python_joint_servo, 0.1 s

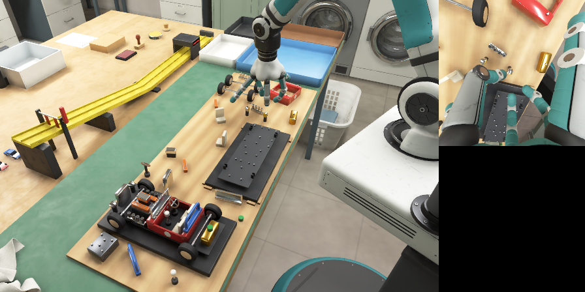R joints 3 28 112 -9 41 -164, 546 -50 112, -2 -10 -99, -98 21 0, 41, tips 0 -29 147, 113 -37 129, 17 23 147, -17 23 147, -113 -37 129. Torso joints 731. Base. Camera -86 715 730, 57 -50 -65, -66 -75 0
arm.servo_j([0.052, 0.497, 1.953, -0.153, 0.713, -2.864])
arm.gripper.move(0.041)
arm.move_thumb(0.000, -0.029, 0.147)
arm.move_index(0.113, -0.037, 0.129)
arm.move_middle(0.017, 0.023, 0.147)
arm.move_ring(-0.017, 0.023, 0.147)
arm.move_little(-0.113, -0.037, 0.129)
torso.move(0.731)
base.move(0.000, 0.000, 0.000)

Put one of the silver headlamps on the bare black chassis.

arm.servo_j([0.051, 0.487, 1.954, -0.151, 0.721, -2.865])
arm.gripper.move(0.042)
arm.move_middle(0.017, 0.024, 0.147)
arm.move_ring(-0.017, 0.024, 0.147)
arm.move_little(-0.113, -0.037, 0.128)
torso.move(0.707)
